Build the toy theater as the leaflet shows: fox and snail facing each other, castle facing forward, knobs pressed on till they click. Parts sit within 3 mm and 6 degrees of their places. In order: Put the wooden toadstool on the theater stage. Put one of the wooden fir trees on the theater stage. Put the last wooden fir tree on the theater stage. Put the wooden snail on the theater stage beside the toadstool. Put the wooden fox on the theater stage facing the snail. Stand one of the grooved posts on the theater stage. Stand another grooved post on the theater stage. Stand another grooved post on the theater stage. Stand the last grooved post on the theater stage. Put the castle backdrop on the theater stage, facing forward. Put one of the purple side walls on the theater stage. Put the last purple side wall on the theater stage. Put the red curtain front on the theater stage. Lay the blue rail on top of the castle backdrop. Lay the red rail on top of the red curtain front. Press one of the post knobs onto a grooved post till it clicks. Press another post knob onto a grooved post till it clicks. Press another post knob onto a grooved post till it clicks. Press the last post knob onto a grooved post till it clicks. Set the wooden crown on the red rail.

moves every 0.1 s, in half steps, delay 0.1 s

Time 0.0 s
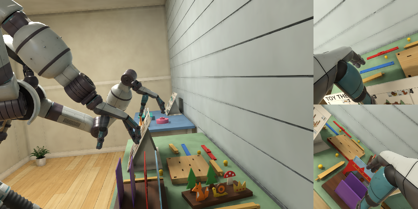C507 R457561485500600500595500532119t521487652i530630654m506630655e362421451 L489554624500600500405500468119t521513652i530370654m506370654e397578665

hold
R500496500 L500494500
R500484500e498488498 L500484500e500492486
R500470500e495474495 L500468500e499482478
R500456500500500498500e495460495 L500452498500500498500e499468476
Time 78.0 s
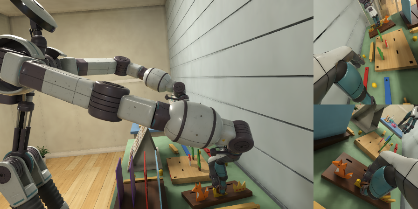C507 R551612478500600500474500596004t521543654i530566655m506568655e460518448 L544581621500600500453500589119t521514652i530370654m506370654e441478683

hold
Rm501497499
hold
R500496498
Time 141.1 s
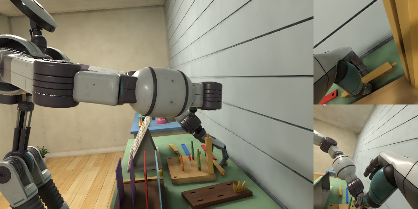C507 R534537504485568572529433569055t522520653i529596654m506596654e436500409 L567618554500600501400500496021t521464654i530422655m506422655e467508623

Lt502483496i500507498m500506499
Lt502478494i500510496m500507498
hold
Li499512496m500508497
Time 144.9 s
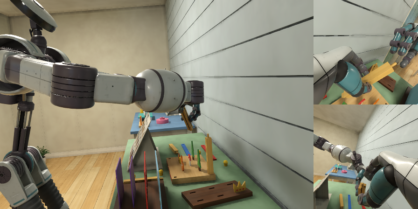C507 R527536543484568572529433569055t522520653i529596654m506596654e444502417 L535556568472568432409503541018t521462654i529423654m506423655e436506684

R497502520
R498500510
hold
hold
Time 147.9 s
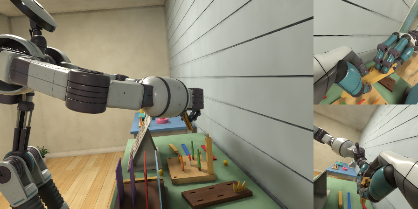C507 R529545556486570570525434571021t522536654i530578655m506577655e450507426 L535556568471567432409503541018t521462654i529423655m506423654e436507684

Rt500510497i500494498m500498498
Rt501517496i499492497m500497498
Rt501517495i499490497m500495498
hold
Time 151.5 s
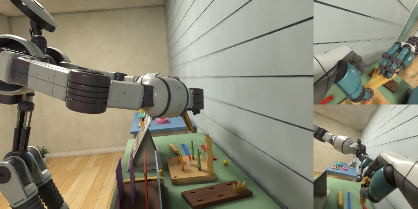C507 R529545556486570570525434571019t522537653i530577655m505576654e450507426 L538548578474568432409505540050t521477653i529407655m506407655e434503687

L488472574507486474500
L482474576509484472500
R500498500 L482480572509484474500
L484484562509486476500
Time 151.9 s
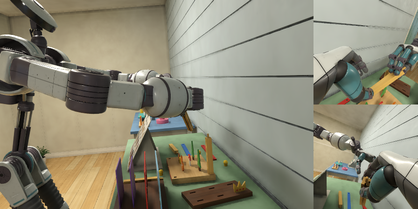C507 R529545556486570570525434571019t522537653i530577655m505576654e450507426 L536543593493575434407519532050t521477653i529407655m506407655e423498698

L487486552507490478500
L491488546507490480500
L493490540506490482500e463482523
L491490536504492484500
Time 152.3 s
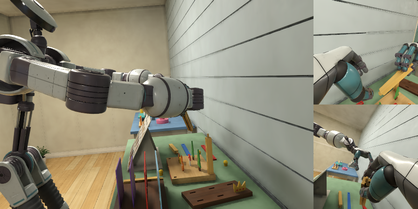C507 R529545556486570570525434571019t522537653i530577655m505576654e450507426 L535541604511578439409532525050t521477653i529407655m506407655e412494705

L491490532504494486500
L491496524504496490500
L494496514502496494500
L498498506
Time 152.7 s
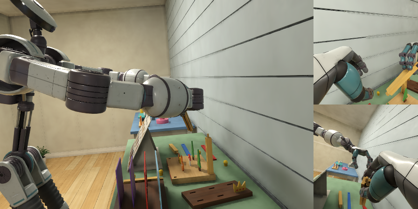C507 R529545556486570570525434571019t522537653i530577655m505576654e450507427 L534539610520578441411540522050t521477653i529407655m506407655e406492709

hold
hold
hold
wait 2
L504498502502500498500
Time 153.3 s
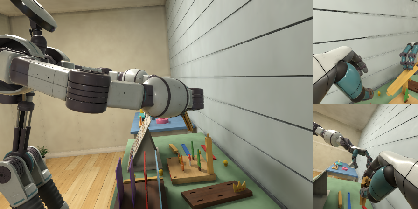C507 R529545556486570570525434571019t522537653i530577655m505576654e450507427 L533539610521578441411540522050t521477653i529407655m506407655e405491710

L508496504502498496500
L514494506502496494500
L516494508502496492500
L520492509502496490500
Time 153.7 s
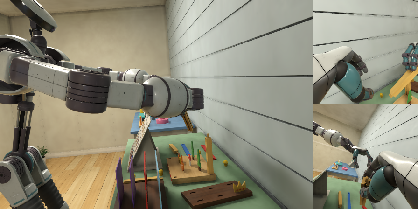C507 R529545556486570570525434571019t522537653i530577655m505576654e450507427 L536538611524578443412542521050t521477653i529407655m506407655e405491709

L524488509500496490500
L528486511502494488500
L530484511502494484500
L530480511502496482500
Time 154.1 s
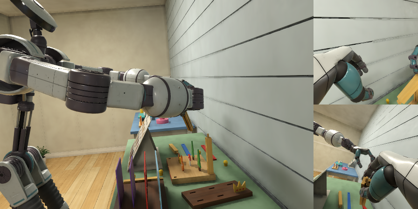C507 R529545556486570570525434571019t522537653i530577655m505576654e450507426 L541535613532577444415549518050t521477653i529407655m506407655e406491709

L530478511502496482500
L532474511501496480500e508508496
L530476509501498478500
L528470505499502478500
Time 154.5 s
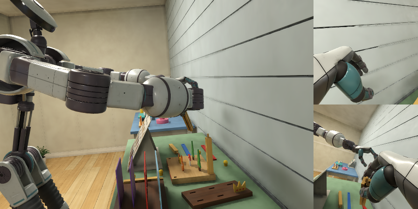C507 R529545556486570570525434571019t522537653i530577655m505576654e450507426 L548531615543572446422560517050t521477653i529407655m506407655e408492708

L524472503499504478500
L522468499501506476500e510506494
R500500500 L516474494503508478500
L512476490503510478500e510514492
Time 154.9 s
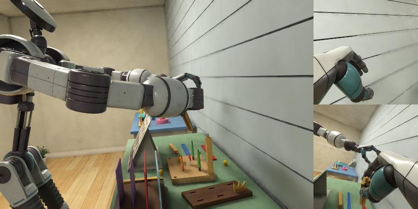C507 R529545556486570570525434571019t522537653i530577655m505576654e450507426 L553524615552565445433571520050t521477653i529407655m506407655e410491707

L508476490503514480500e510512492
L500488486504516482500
L496492482506520484500e512508492
L491498478508522486500e514508492
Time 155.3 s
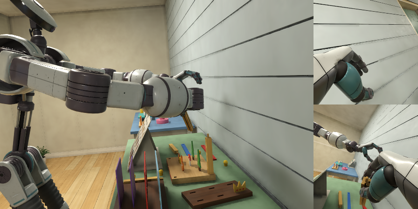C507 R529545556486570570525434571019t522537653i530577655m505576654e450507427 L554520613555559441445579528050t521477653i529407655m506407655e412493705

L489504478510522490500e514506492
L486516482512522492500e514506492
L482520482514524494500e512504492
L480530487518526498500e514504492
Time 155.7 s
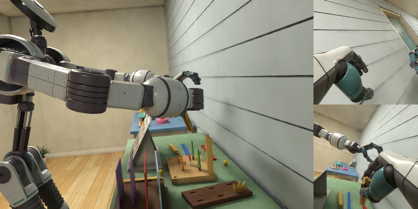C507 R529545556486570570525434571019t522537653i530577655m505576654e450507427 L551522608550560438457580542050t521477653i529407655m506407655e415495704

L478540489520524503500e514506490
L480548495522522505500e514506492
L480548501522520507500e512502492
L480558507524518511500e514504492
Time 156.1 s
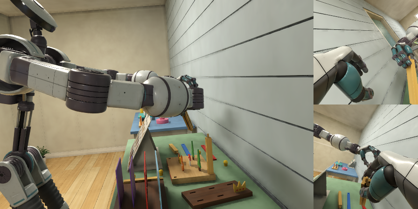C507 R529545556487570570525434571019t522537653i530577655m505576654e450507427 L546530607540569439464572559050t521477653i529407655m506407655e417496702

L482556510526516513500e512504492
L482556516526514513500e512502492
Rt500515496i499488496m501495498 L485560522526512513500e512504492
L487556526528510513500e510502492
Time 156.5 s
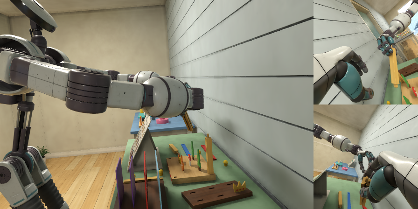C507 R529545556486570570525434571019t522537653i530577655m505576654e450507426 L542543610527582449466558574050t521477653i529407655m506407655e419498700

L489554528528506515500e510502492
L491550530526504515500e510502494
L493548532524502513500e510502494
L495544534524500513500e508502494
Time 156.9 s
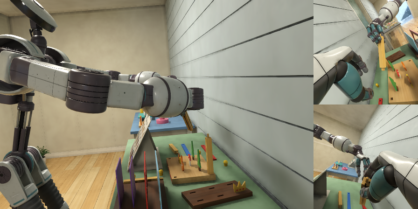C507 R529545556486570570525434571019t521537653i529576655m506576654e450507427 L539554616517592464464540585050t521477653i529407655m506407655e421498699

L495534534522498511500
L495534532520498511500e506500496
L495530528518498510500
L499524524516498508500e504506496
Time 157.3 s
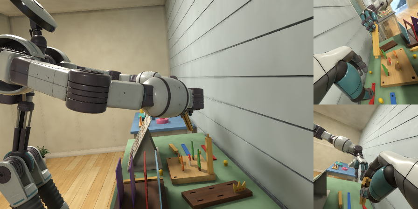C507 R529545556486570570525434571019t521537653i529576655m506576654e450507427 L538562623510597478461524589050t521477653i529407655m506407655e422499698

L501514522512498506500
L498516516510498504500
L498510510508500502500
L498504506504500502500
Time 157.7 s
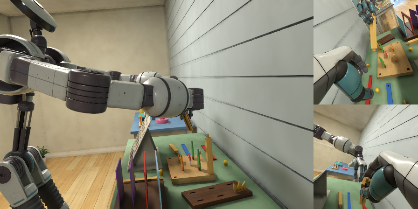C507 R529545556486570570525434571019t521537653i529576655m506576654e450507427 L538566628506599486459515590050t521477653i529407655m506407655e423499697

hold
hold
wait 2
R502498506498506502500
R504498512496510506500
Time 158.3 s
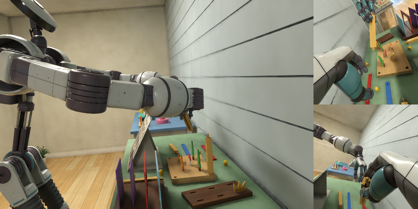C507 R529545556486570570525434571019t521537653i529576655m506576654e450507427 L537566628506599487459514590050t521477653i529407655m506407655e423499697

R507498520494516508500
R509500524494518510500t502515496m500496498
R511500528492522512500
R517498532490526516500
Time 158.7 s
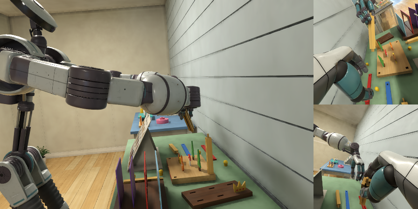C507 R530545559489572569536438570019t521537653i529576655m506576654e451504426 L537566628506599487459514590050t521477653i529407655m506407655e423499697

R519496534488530516500
R521496535488530516500
R519496536488530516500
R519498536488530516500
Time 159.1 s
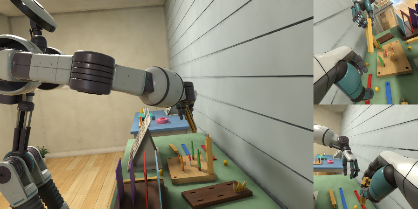C507 R535545565493576565555449566019t521537653i529576655m506576654e455494428 L537566628506599487459514590050t521477653i529407655m506407655e423499697

R519498534488530516500
R519496534488530516500
R521498533486530516500
R521498533486530516500 L500500500
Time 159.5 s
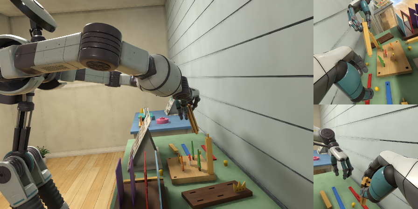C507 R538545572496579561573461556019t521537653i529576655m506576654e461475437 L537566628506599487459514590050t521477653i529407655m506407655e423499697

R521498535486530516500
R521498535486530516500
R521496537486530516500e513384622
R519498538484530518500e507394630
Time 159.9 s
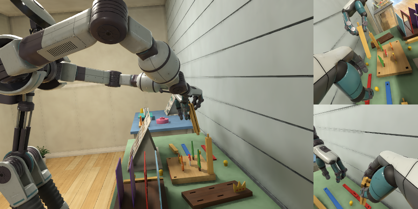C507 R543545579498583556587474542019t521537653i529576655m506576654e467451455 L537566628506599487459514590050t521477653i529407655m506407655e423499697

R519500540484530518500
R519500538486528516500
R517504536488526512500e489432632
R515512530488522510500e493462606
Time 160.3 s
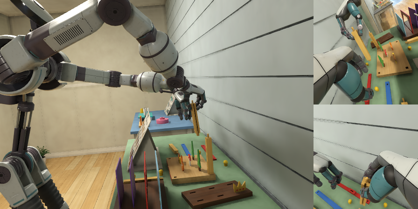C507 R547545586497587549596489524019t521537653i529576655m506576654e468433480 L537566628506599487459514590050t521477653i529407655m506407655e423499697

R511524526490520510500e500492576
R509544520492516508500e511526542
R504566514494510506500e522558511 Le498504498
R500578510496506504500e532584481
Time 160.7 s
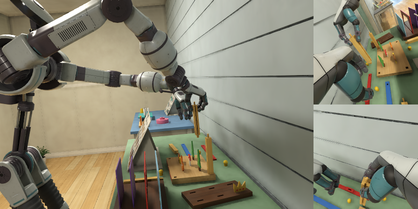C507 R550550591498590544599497511019t521537653i529576655m506576654e467431495 L537566629506599487459514590050t521477653i529407655m506407655e423499697

R500572508e531596457
R502556502e525590451
R502546498e519580456
R498542498e515574462
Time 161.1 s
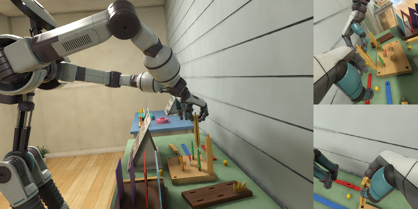C507 R550564592497590543600500508019t521537653i529576655m506576654e473447490 L538566628506599487459514590050t521477653i529407655m506407655e423499697

R498538500e511568466
R502522500e505550472
R500518500
R500510500e502522490
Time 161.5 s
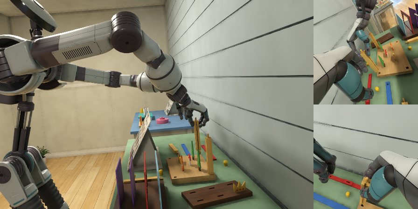C507 R550571592497590543600499508019t521537653i529576655m506576654e475460484 L538566628506599487459514590050t521477653i529407655m506407655e423499697

R500504500
hold
hold
hold
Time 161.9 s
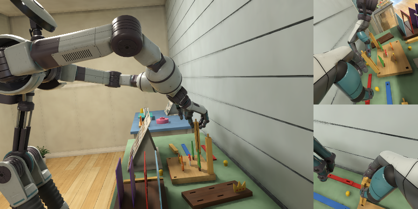C507 R550573592497590543600499508019t521537653i529576655m506576654e475463483 L537566628506599487459514590050t521477653i529407655m506407655e423499697

hold
R502500498500502502500e500508494
R502502498e502516490
R502506498500502502500e502520490
R500508502e502522490
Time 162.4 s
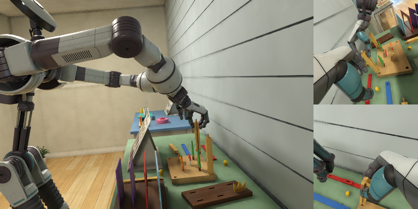C507 R550573591497590543600500507019t521537653i529576655m506576654e475464482 L537566628506599487459514590050t521477653i529407655m506407655e423499697

R502502502e500522488
R502504498
R502504498e500522486
R500506498
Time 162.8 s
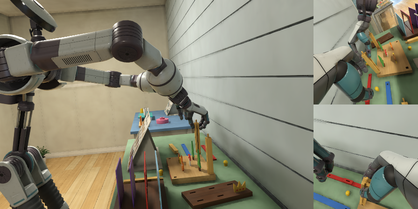C507 R550574592496590543600501507019t521537653i529576655m506576654e476468480 L537566628506599487459514590050t521477653i529407655m506407655e423499697

R500506498
R502502500
R500504498
R498508498t503516496m500496499
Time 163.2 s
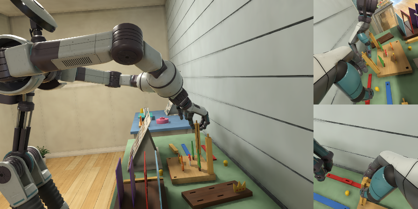C507 R551575591497590543600500507019t521537653i529576655m506576654e476471478 L538566628506599487459514590050t521477653i529407655m506407655e423499697

R500500500 L500498500
hold
hold
R500500500
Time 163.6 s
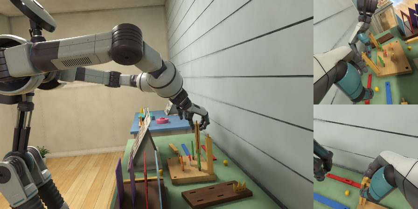C507 R551575591497590543600501507019t522537653i529576655m506576655e476471478 L537566628506599487459514590050t521477653i529407655m506407655e423499697

L500500500
hold
hold
R498498500
hold
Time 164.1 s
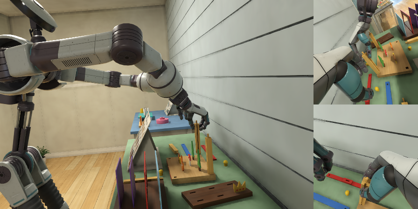C507 R550575591497590543600501507019t522537653i529576655m506576655e476471478 L537566628506599487459514590050t521477653i529407655m506407655e423499697

R498498498
hold
R498498498
R498498498
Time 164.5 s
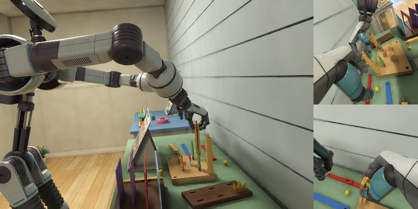C507 R550575591497590543600501507019t522537653i529576655m506576655e476471478 L537566628506599487459514590050t521477653i529407655m506407655e423499697

hold
hold
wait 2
R500502500
hold
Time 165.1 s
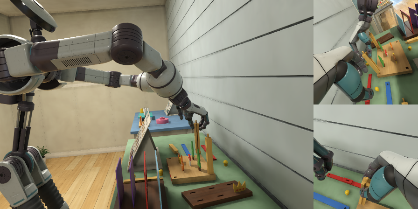C507 R550574591496590543600501507019t522537653i529576655m506576655e476471477 L537566628506599487459514590050t521477653i529407655m506407655e423499697

R500504502
hold
R500502500
R500502500
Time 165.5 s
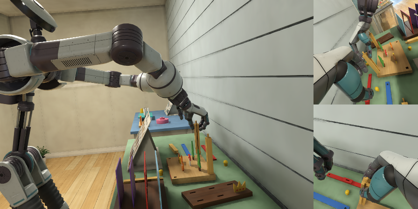C507 R550575591496590543600501507019t522537653i529576655m506576655e476471478 L537566628506599487459514590050t521477653i529407655m506407655e423499697

R500504500
R500504500
R500504500
R500504500
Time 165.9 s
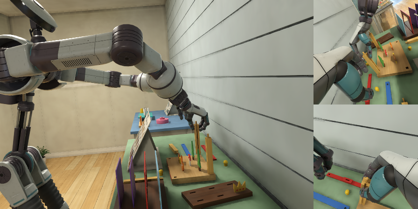C507 R550576591496590543600501507019t522537653i529576655m506576655e476472478 L537566628506599487459514590050t521477653i529407655m506407655e423499697

R500504500
R498504500
R500506500t501515496i500489496m500497499
R500508498
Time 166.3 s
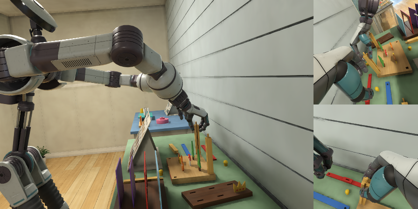C507 R550577591496590543600501507019t522537653i529576655m506576655e476472478 L537566628506599487459514590050t521477653i529407655m506407655e423499697

R502508500
R502508502
R502508502
R500508502
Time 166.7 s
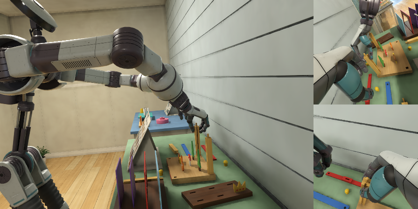C507 R550579591496590543600501507019t521537653i529576655m506576655e476474478 L537566628506599487459514590050t521477653i529407655m506407655e423499697

R500506502
R498508502
R500500500
hold
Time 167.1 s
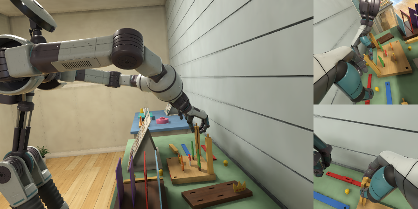C507 R550579591497590543600500507019t521537653i529576655m506576655e476475478 L537566628506599487459514590050t521477653i529407655m506407655e423499697

hold
R500500500
hold
hold
Rt501509498i500493498m500498499 L498502502500506500500t500496500i500504500m500503500
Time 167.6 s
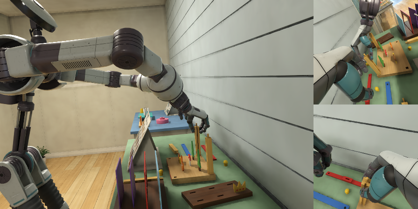C507 R550579591496590543600501507019t521537653i529576655m506576655e476475478 L537566628506599487459514590050t521477653i529407655m506407655e423500697

Rt500502500i500499500m500499500 L496504502502512502500t500498500i500502500m500501500
Rt500499500i500501500m500501500 L496506504504518502500t500493499i500504499m500502499
L496506504504522502500t500499500i500502500m500502500
Rt500499500i500501500m500501500 L494508508504528504500t500498500i500502500m500501500
